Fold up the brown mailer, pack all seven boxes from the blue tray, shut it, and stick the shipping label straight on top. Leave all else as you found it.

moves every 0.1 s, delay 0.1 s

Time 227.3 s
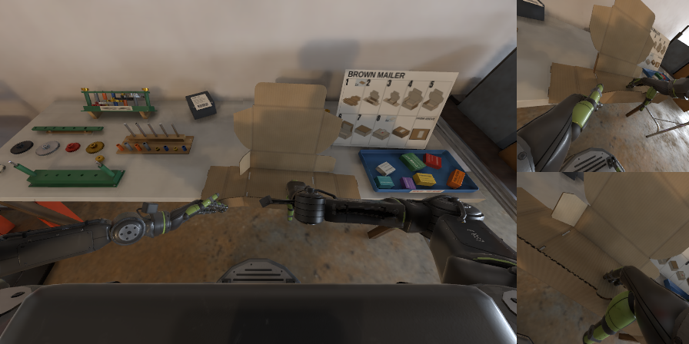C555 R527642317500600499510501600096t515489623i521605624m504607625r487607622l472603603e602593283 L469631295583549473482477404000t556396574i521395624m504394625r487393622l471396602e368567250 E500555

Rm501488502
hold
hold
hold
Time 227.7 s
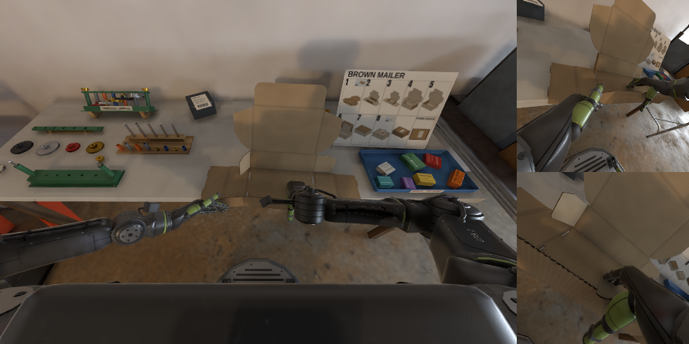C555 R527642317500600499510501599096t515487623i521605624m504607625r487607622l472603603e602593283 L469631295583549473482477404000t556396574i521395624m504394625r487393622l471396602e368567250 E500555

L501499500
Rt500501500
hold
Rm500488502
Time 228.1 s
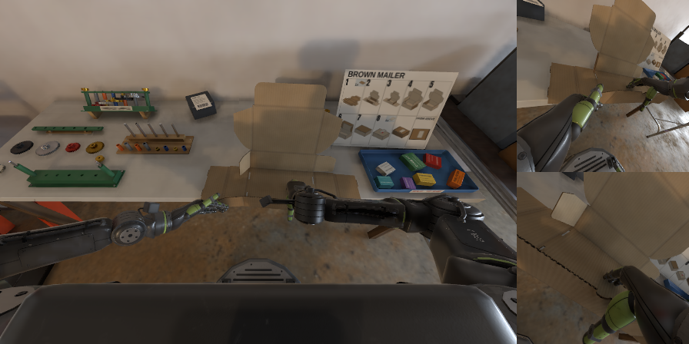C555 R527642317500600499510501599096t515488623i521605624m504607625r487607622l472603603e602593283 L469631295583549473483477404000t556396574i521395624m504394625r487393622l471396602e368567250 E500555

hold
Rt500499500m500487502
hold
hold
Rm501487503
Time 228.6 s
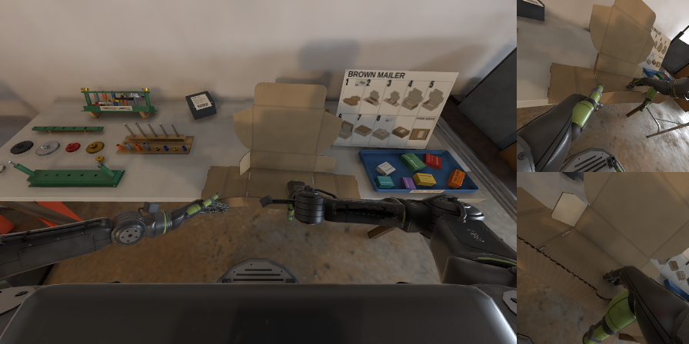C555 R527642317500600499510501600096t515487623i521605624m504607625r487607622l472603603e602593283 L469631295583549473483477404000t556396574i521395624m504394625r487393622l471396602e368567250 E500555

L501500502
Rt500501500 L500499510e501499507
L499498519e502498512
L499498521e503500512
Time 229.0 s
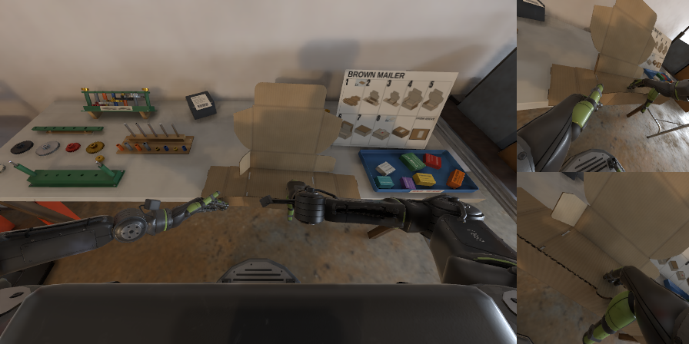C555 R527643317500600499510501600096t515488623i521605624m504607625r487607622l472603603e602593283 L469631299583549473483477404000t556396574i521395624m504394625r487393622l471396602e369567253 E500555

L500500518m500499500
L501500517500502500500m500498500
L502499519500503500500m500498499
L504499519500505500500m500497499
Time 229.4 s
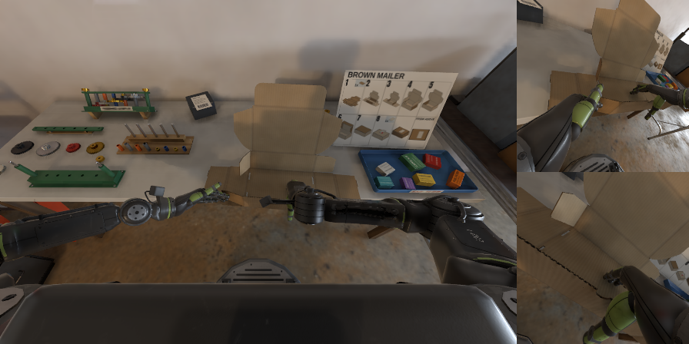C555 R527643317500600499510501599096t515488623i521605624m504607625r487607622l472603603e602593283 L469631307582549471480476405000t556396574i521396625m504393625r487393622l471396602e370570256 E500555

Rm500487502 L506499518500507501500i500498499m500499499
L509499517500508501500i501495498m500501500
L511499517500508500500i501493497
L512499515500509500500i502492497
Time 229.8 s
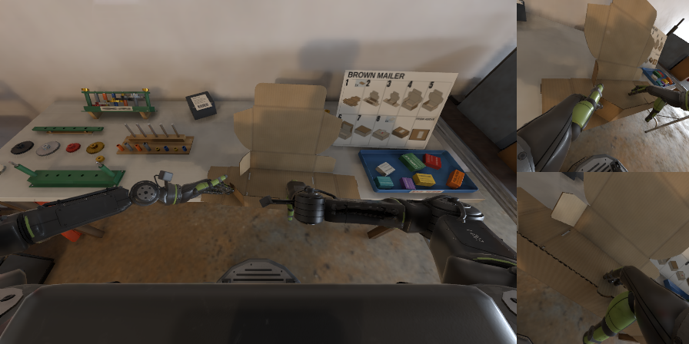C555 R527643317500600499510501599096t515488623i521605624m504606625r487607622l472603603e602593282 L472631313578549462471476407000t556396574i521397625m504393625r487393622l471396602e373574261 E500555

L514499512501509500500i502494498
L515500510501509500500i502494498
L516500509500509500500i501495498
L517499506500509500500i500498499
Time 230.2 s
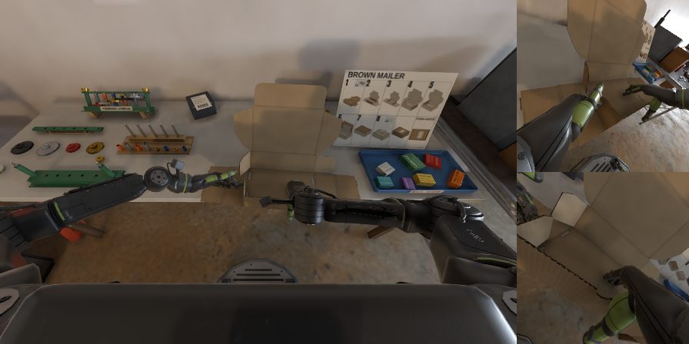C555 R527643317500600499510501600096t515488623i521605624m504606625r487607622l472603603e602593282 L478631318572549451456477413000t556396574i522391623m504393625r487393622l471396602e380581271 E500555

L517499503500509500500i499502500
L516500500500509501500i498504501
L514500498500509501500i498502501
L513500496500509500500i498498499
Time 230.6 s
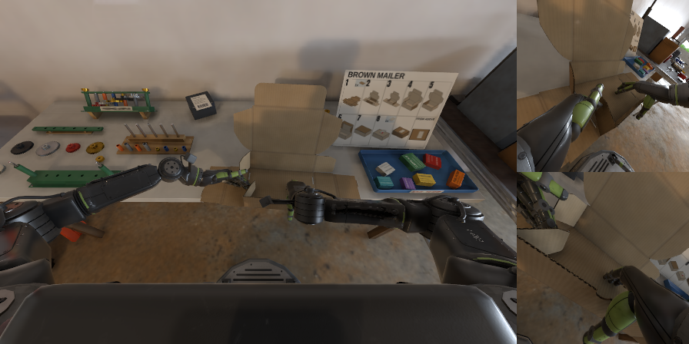C555 R527643317500600499510501600096t515488623i521605624m504606625r487607622l472603603e602593282 L484631318564549441445476420000t556396574i520397625m504393625r487393622l471396602e386584277 E500555

L511499495500509500500i500494498e510502512
L510499494500508500500i502494498e508500511
L509499494500507500500i504496499
L507500494500506500500i505500500
